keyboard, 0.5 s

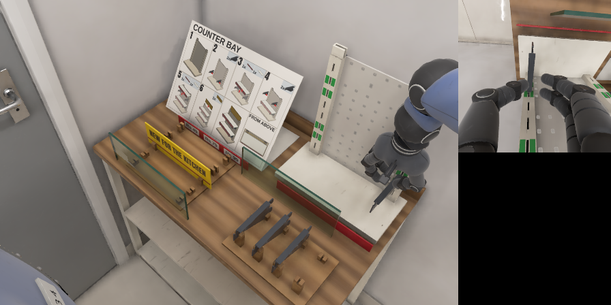R 376 747 582, 17 95 27, -74 -6 67, 21, tips 0 -23 176, 15 21 178, -15 21 178. Camera 934, 0 75 66, 100 0 0

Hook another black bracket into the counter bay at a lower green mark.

> a85 r15 s43
